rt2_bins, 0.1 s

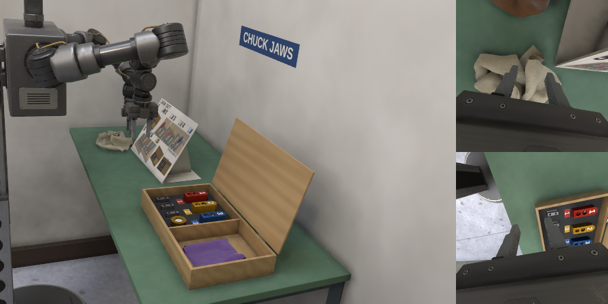R 399 -160 283, 0 0 -100, 100 1 0, 45. L 521 451 82, 0 0 -100, -5 -100 0, 50. Base. Camera -77 -1770 880, 44 83 -35, 90 -43 12

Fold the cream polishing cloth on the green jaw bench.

0 128 128 128 128 128 128 150 128 128 123 128 128 128 140 128 128 128
